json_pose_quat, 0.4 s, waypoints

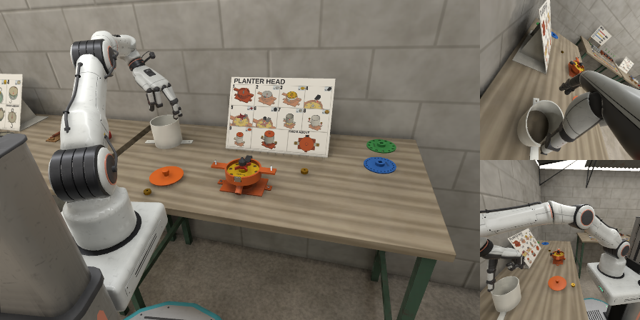R 700 64 160, -1 -1 -100, -48 -88 1, 136, tips 21 -16 175, 34 148 177, 9 149 178, -14 57 93, -30 55 84. Base. Camera -460 -455 627, 84 15 -52, 13 -99 -7
{"arm": {"position": [0.700, 0.064, 0.160], "rotation": [0.005, 0.968, -0.250, -0.005], "gripper": 0.136, "thumb": [0.021, -0.016, 0.175], "index": [0.034, 0.148, 0.177], "middle": [0.009, 0.149, 0.178], "ring": [-0.014, 0.057, 0.093], "little": [-0.030, 0.055, 0.084]}, "base": [0.000, 0.000, 0.000]}

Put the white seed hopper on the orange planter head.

{"arm": {"position": [0.713, 0.079, 0.140], "rotation": [0.000, 0.975, -0.221, 0.001], "thumb": [0.021, -0.016, 0.176], "index": [0.034, 0.149, 0.177], "little": [-0.030, 0.056, 0.084]}}
